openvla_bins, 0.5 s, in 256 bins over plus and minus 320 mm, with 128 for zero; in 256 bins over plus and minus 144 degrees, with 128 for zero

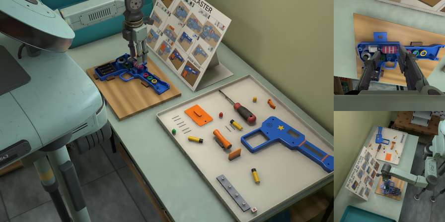R -114 -212 1511, 2 70 71, 67 52 -53, 46. Base. Camera 1004, -3 -71 -71

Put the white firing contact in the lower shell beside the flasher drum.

129 128 124 128 129 129 55 128 128 128
